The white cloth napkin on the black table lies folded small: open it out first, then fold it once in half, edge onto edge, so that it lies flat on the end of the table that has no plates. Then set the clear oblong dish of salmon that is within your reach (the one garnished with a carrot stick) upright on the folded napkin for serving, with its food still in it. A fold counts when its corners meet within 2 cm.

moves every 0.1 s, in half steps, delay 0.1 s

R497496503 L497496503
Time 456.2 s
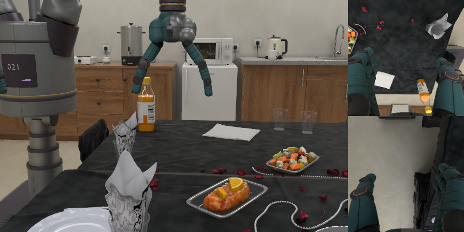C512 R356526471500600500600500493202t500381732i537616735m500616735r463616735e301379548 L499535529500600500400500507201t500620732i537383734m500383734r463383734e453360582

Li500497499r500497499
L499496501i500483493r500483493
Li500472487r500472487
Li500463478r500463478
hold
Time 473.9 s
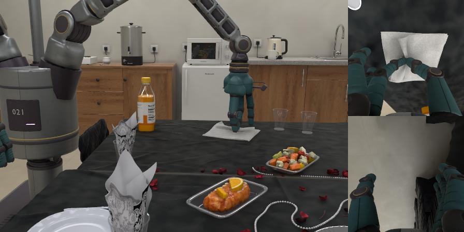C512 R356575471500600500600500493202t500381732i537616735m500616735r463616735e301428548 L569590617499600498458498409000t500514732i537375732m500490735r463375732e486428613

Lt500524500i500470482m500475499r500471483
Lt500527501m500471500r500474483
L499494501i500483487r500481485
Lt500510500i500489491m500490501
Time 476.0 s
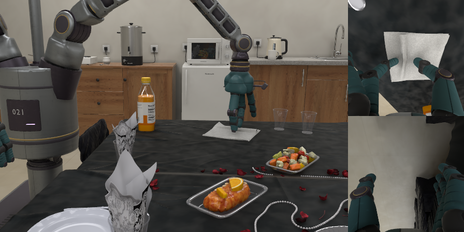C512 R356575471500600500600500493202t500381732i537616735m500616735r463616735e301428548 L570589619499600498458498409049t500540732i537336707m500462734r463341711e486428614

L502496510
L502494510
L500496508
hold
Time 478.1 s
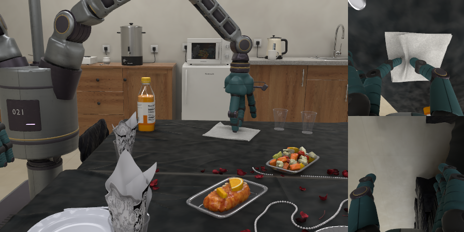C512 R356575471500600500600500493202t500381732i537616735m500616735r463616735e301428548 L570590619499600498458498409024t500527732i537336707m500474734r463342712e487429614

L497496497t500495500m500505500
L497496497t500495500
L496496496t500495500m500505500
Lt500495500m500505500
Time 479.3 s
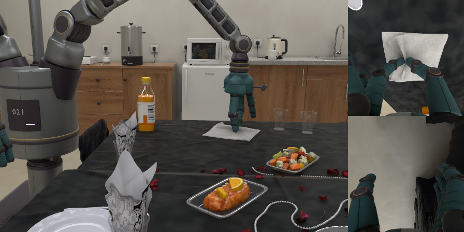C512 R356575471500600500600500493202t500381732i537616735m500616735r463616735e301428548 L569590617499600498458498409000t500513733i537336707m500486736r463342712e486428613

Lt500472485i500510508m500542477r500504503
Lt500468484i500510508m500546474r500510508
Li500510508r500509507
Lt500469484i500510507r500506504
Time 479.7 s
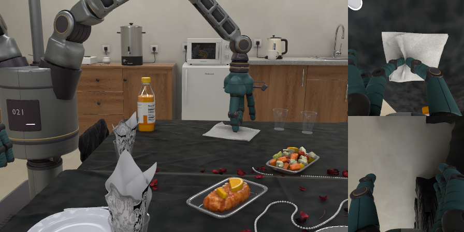C512 R356575471500600500600500493202t500381732i537616735m500616735r463616735e301428548 L569590617499600498458498409000t500513733i537348716m500486736r463352720e486428613

Li500511507r500504503
L497494500i500511507
L492474488i500511506r500499499
L488456478i500511506r500499499
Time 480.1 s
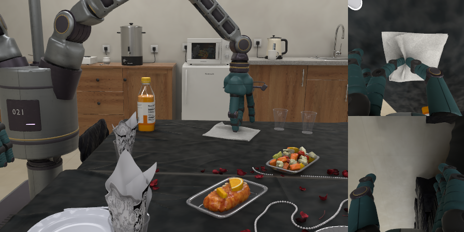C512 R356575471500600500600500493202t500381732i537616735m500616735r463616735e301428548 L569590617499600498458498409000t500513733i537359724m500486736r463358724e486428613

L489460482i500511506
Li500510505r500497498
hold
Li500505502
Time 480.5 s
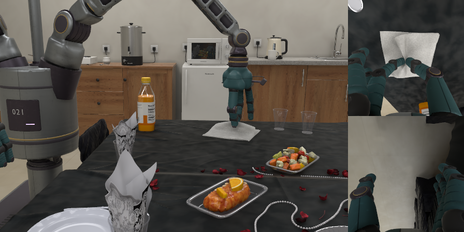C512 R356575471500600500600500493202t500381732i537616735m500616735r463616735e301428548 L567584614500600499458498409000t500513733i537374731m500486736r463362727e483424612

hold
hold
L497494500
hold
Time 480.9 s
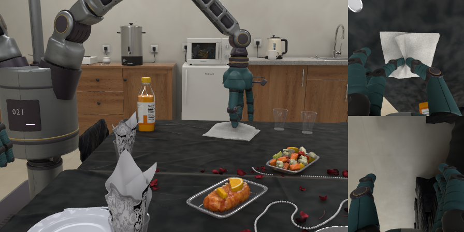C512 R356575471500600500600500493202t500381732i537616735m500616735r463616735e301428548 L567584614499600498458498409000t500513733i537376732m500486736r463361727e483424612

L497496500
hold
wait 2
L497506503
L497516503t500470484i500499500m500545474r500495497
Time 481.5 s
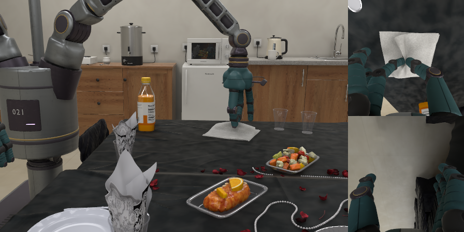C512 R356575471500600500600500493202t500381732i537616735m500616735r463616735e301428548 L567584614499600498458498409000t500513733i537376732m500486736r463361727e483424612

L499518501t500483490i500490495m500530483r500493495
L500512500t500509497i500478488m500499495r500484488
Lt500526499i500471483m500478499r500488491
Lt500530500i500474482m500472500r500482485
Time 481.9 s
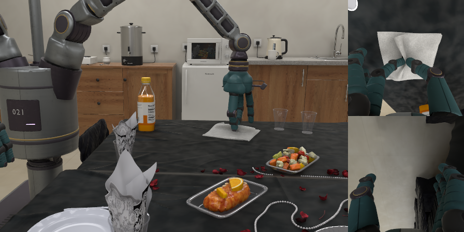C512 R356575471500600500600500493202t500381732i537616735m500616735r463616735e301428548 L567588614499600499458498409000t500516730i537361725m500487732r463351719e484426611

Li500481485r500487489
Lt500511501i500493494m500490501
Lt500503500i500489490
L499494501i500494494m500501500
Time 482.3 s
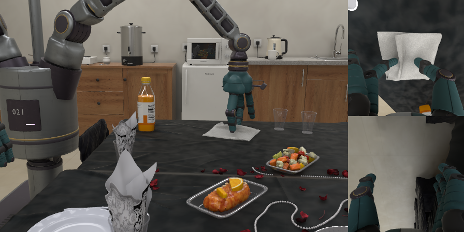C512 R356575471500600500600500493202t500381732i537616735m500616735r463616735e301428548 L567588614499600498458498409054t500543732i537340710m500460735r463336707e484426611

Lt500499500i500496496m500501500
L497494503i500495496
L499496507
L503494511i500496496
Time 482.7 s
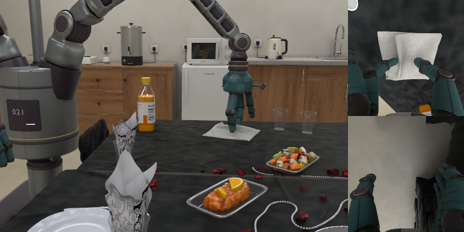C512 R356575471500600500600500493202t500381732i537616735m500616735r463616735e301428548 L567588614499600498458498409052t500542732i537338708m500461734r463336707e484426611

L506494514
L505494515499500501500
L503496514
L503496514497500500500
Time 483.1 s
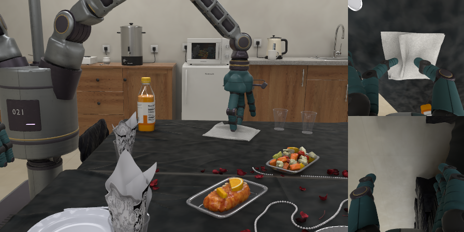C512 R356575471500600500600500493202t500381732i537616735m500616735r463616735e301428548 L569588617498600498458498409052t500542732i537335706m500461734r463336707e485427613

L503496514
L504494517
L503494514
L505494515499500501500
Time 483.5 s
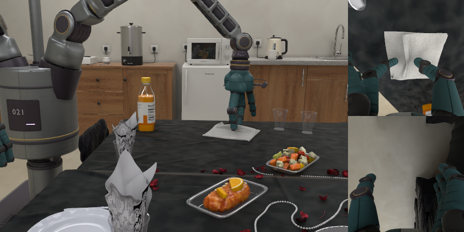C512 R356575471500600500600500493202t500381732i537616735m500616735r463616735e301428548 L569587619499600497458497409052t500542732i537335706m500461734r463336707e486427615

L503496514
L502496510
hold
L499496501
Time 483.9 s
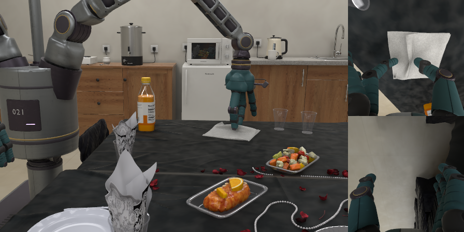C512 R356575471500600500600500493202t500381732i537616735m500616735r463616735e301428548 L570587621498600496458496409052t500542732i537335706m500461734r463336707e487428616

hold
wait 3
L496506499
L497516497
L497514497
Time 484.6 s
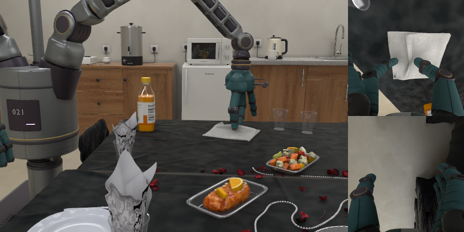C512 R356575471500600500600500493202t500381732i537616735m500616735r463616735e301428548 L570588621498600496458496409052t500542732i537335706m500461734r463336706e487428616

L499502501499500499500t500498500m500503500
L496496499t500495500m500499500
L497498497m500499500
Lt500496500
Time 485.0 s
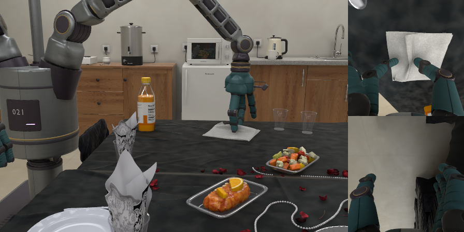C512 R356575471500600500600500493202t500381732i537616735m500616735r463616735e301428548 L570590620498600496458496410049t500540732i537335706m500462734r463336706e487429616

L497498497t500496500
L496496496t500496500
L496496496t500496500m500499500
L496498496t500496500
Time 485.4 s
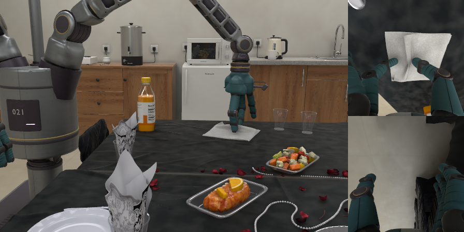C512 R356575471500600500600500493202t500381732i537616735m500616735r463616735e301428548 L570590619498600496458496409045t500534732i537335706m500460734r463336706e487429615

L497498497500500500500t500496500
L497498497t500496500
L496498496t500496500m500499500
Lt500496500
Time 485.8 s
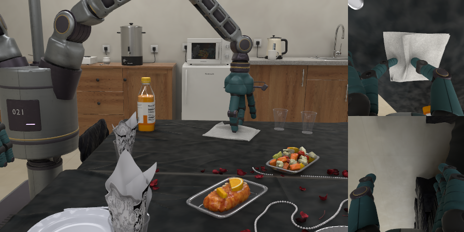C512 R356575471500600500600500493202t500381732i537616735m500616735r463616735e301428548 L569590618498600497458496409043t500530731i537335706m500459734r463336706e487429615

L496496499t500496500
L496496499500500500500t500496500m500499500
L496498496t500496500
Lt500496500
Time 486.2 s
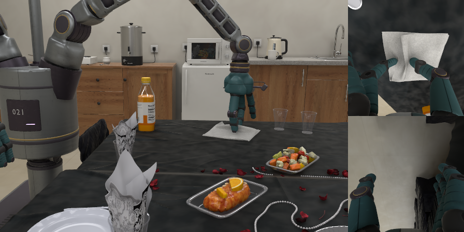C512 R356575471500600500600500493202t500381732i537616735m500616735r463616735e301428548 L569590618498600497458496409039t500526731i537335706m500458734r463336706e486428614

L497496497t500496500m500499500
L496496496500500500500t500496500
Lt500496500
L497498497t500496500
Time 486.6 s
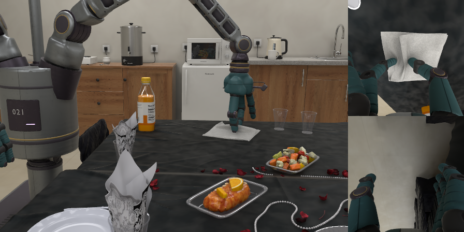C512 R356575471500600500600500493202t500381732i537616735m500616735r463616735e301428548 L568590617498600497458497409037t500521731i537335706m500456734r463336706e486428614

Lt500496500m500499500
Lt500496500
Lt500496501
Lt500496501
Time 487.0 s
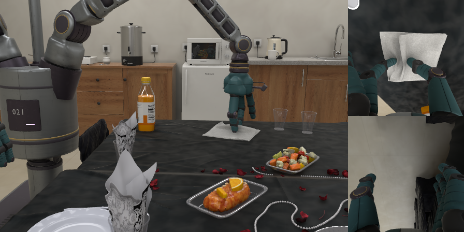C512 R356575471500600500600500493202t500381732i537616735m500616735r463616735e301428548 L568590616498600497458497409033t500517731i537335706m500455734r463336706e486428613

Lt500496500
Lt500495500m500499501
Lt500494500
hold
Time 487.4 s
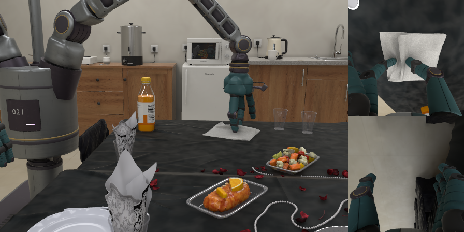C512 R356575471500600500600500493202t500381732i537616735m500616735r463616735e301428548 L568590616498600497458497409029t500513732i537335706m500455734r463336706e486428613

Lt500491496i500505504m500516497r500504504
Lt500481490i500510508m500533490r500510508
Lt500474485i500510508m500545484r500510508
Lt500478488i500510508m500534487r500510508
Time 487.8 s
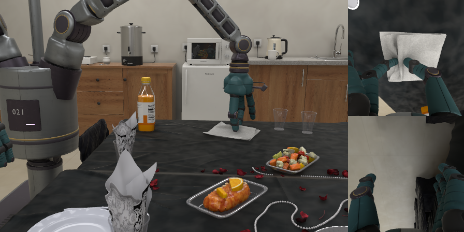C512 R356575471500600500600500493202t500381732i537616735m500616735r463616735e301428548 L568590616498600497458497409005t500503729i537340710m500469731r463339710e486428613

L499494501501500499500i500510507r500510507
Li500510507r500510507
Li500511507r500511507
Li500511507r500511507
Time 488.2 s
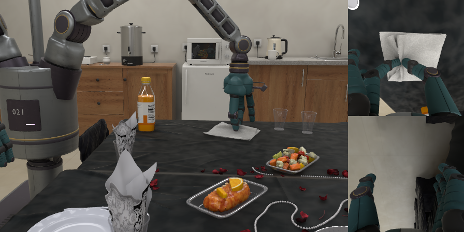C512 R356575471500600500600500493202t500381732i537616735m500616735r463616735e301428548 L568590616499600498458498409000t500500728i537354720m500473730r463354721e486428613

Li500511506m500531488r500511506
Li500511506r500511506
Li500511506r500510505
Li500509505r500509504
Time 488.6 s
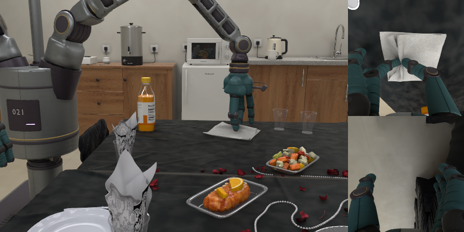C512 R356575471500600500600500493202t500381732i537616735m500616735r463616735e301428548 L568590616499600498458498409000t500500728i537366727m500473730r463366728e486428613

Li500507503r500507503
hold
hold
hold
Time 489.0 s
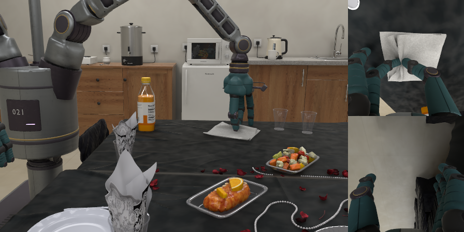C512 R356575471500600500600500493202t500381732i537616735m500616735r463616735e301428548 L568590616499600498458498409000t500501728i537376732m500474731r463376732e486428613

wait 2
L497492500
L492474490
L489456479501500499500
L489462482
L494482492
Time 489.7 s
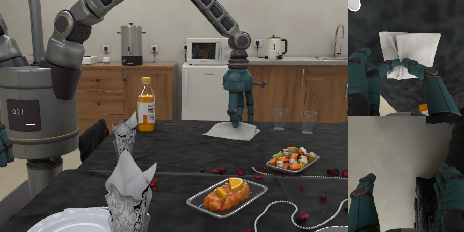C512 R356575471500600500600500493202t500381732i537616735m500616735r463616735e301428548 L567585613500600498458498409000t500501728i537376732m500474731r463376732e483425612

hold
hold
hold
L497494500
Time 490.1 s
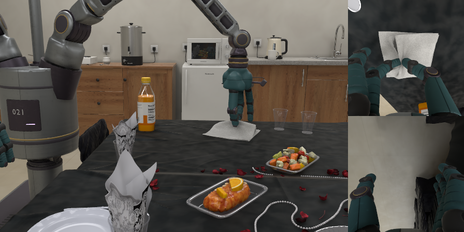C512 R356575471500600500600500494202t500381732i537616735m500616735r463616735e301428548 L567585613499600499458499409000t500501728i537376732m500474731r463376732e483424611

L497494500
L497494500
L497494500
hold
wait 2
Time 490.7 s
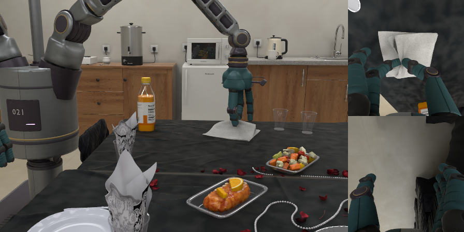C512 R356575471500600500600500493202t500381732i537616735m500616735r463616735e301428548 L567584613499600499458499409000t500501728i537376732m500474731r463376732e482423611

L492490488
L485484472
L477478452
L470478440
L466484428
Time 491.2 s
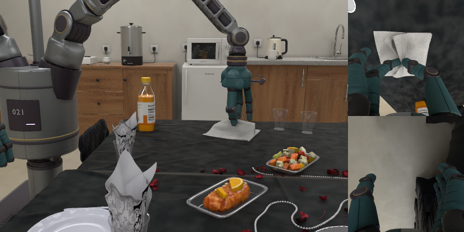C512 R356575471500600500600500493202t500381732i537616735m500616735r463616735e301428548 L564582607500600498458498409000t500501728i537376732m500474731r463376732e480421609

L463492425e483496468
L464496424
L464496424
L462496422
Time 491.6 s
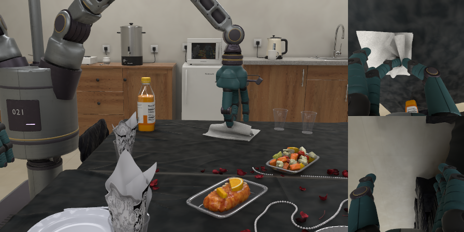C512 R356575471500600500600500493202t500381732i537616735m500616735r463616735e301428548 L556580589500600499458499409000t500501728i537376732m500474731r463376732e473417601

L463498425
L463500425499502501500
L464502427
L466508428
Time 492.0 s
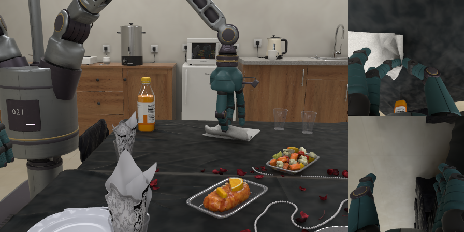C512 R356575471500600500600500493202t500381732i537616735m500616735r463616735e301428548 L548581573499600499457499410000t500501728i537376732m500474731r463376732e469417593

L469512433
L469518439
L471518443
L474518452
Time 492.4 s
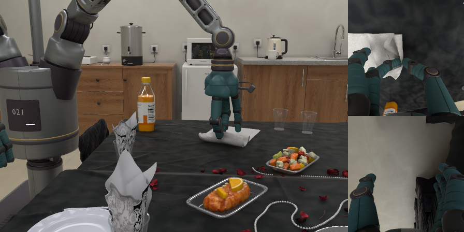C512 R356575471500600500600500493202t500381732i537616735m500616735r463616735e301428548 L542585559499600499457499410000t500501728i537376732m500474731r463376732e466420586

L478512459499500499500
L484508470
L488504478
L495500490
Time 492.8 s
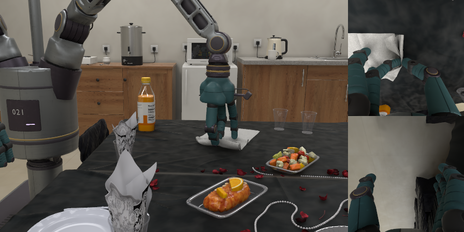C512 R356575471500600500600500493202t500381732i537616735m500616735r463616735e301428548 L538588551499600499457499410000t500501728i537376732m500474731r463376732e464422581

hold
hold
hold
hold
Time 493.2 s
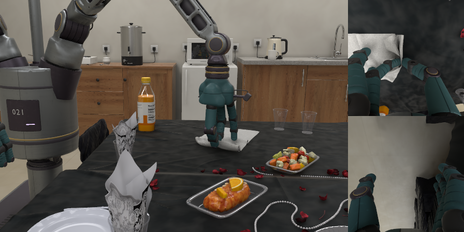C512 R356575471500600500600500493202t500381732i537616735m500616735r463616735e301428548 L538588550499600499457499410000t500501728i537376732m500474731r463376732e464422581

hold
hold
L499496504
hold
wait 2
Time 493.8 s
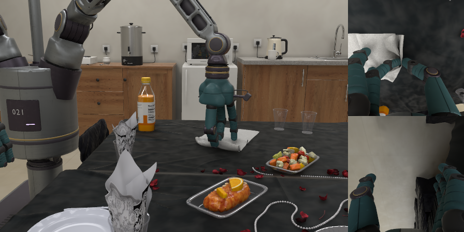C512 R356575471500600500600500493202t500381732i537616735m500616735r463616735e301428548 L538589550499600499457498410000t500501728i537376732m500474731r463376732e464422582

hold
Lt500490493i500491496m500525491r500491496
L499496501t500509500i500478488m500513499r500478488
Lt500524503i500471483m500503503r500465478
Lt500525504i500477486m500499504r500470480
Lt500522503i500483487m500495504r500482486
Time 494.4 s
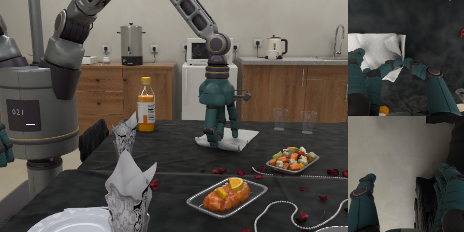C512 R356575471500600500600500493202t500381732i537616735m500616735r463616735e301428548 L538589550499600499457498410006t500514730i537352719m500479732r463348716e464422581

Lt500510502i500488490m500497502r500493494
Lt500503500m500499500r500496496
Lt500499500i500495496
Lr500497497
